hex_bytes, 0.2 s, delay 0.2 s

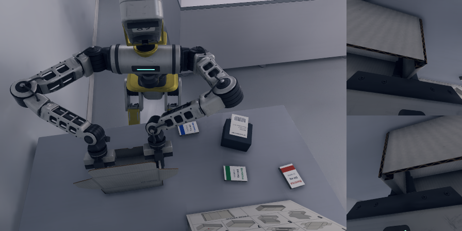R -266 861 291, 7 89 -45, 99 0 15, 10. L -44 858 328, 7 88 -48, 99 0 16, 9. Base. Camera 887, 1 82 57, 100 -1 0

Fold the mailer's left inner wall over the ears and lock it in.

800800800800800800EC681280381E7F07F5811ECF800800800
